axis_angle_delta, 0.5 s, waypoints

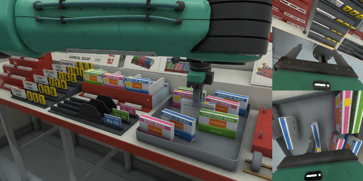R 482 -605 908, 1 0 -100, 98 -21 1, 18. L 558 248 1102, 0 0 -100, 0 -100 0, 110. Base. Camera -194 -627 1226, 87 32 -38, 33 -94 -5

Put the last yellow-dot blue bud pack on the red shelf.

right position: 1.2 2.5 10.0; rotation: -0.02 -0.06 1.00 17.2; gripper: 1.5
left position: -0.1 0.1 0.0
base: 0.0 0.0 0.0
